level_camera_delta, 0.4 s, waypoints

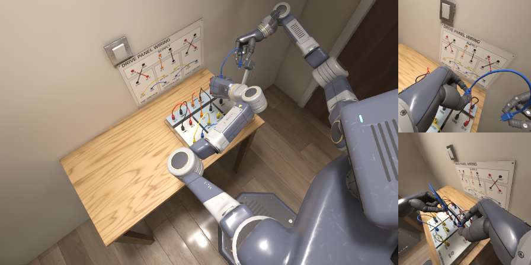R 149 722 696, -23 61 -76, -96 0 29, 1, tips 15 35 124, 16 58 125, 6 45 63, -10 43 56, -22 41 52. L 64 723 612, 9 60 79, 99 1 -12, 1, tips 17 -35 124, 16 -57 126, 7 -45 64, -10 -43 56, -22 -41 51. Base. Camera 957, -3 89 45, 100 3 0

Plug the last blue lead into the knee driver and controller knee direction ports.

R500501501500500500499t501507498i501492498m500500500r500500500l500500500 L499501502500500500499t500492498i501509498m500500500r500500500l501501501 B406507543
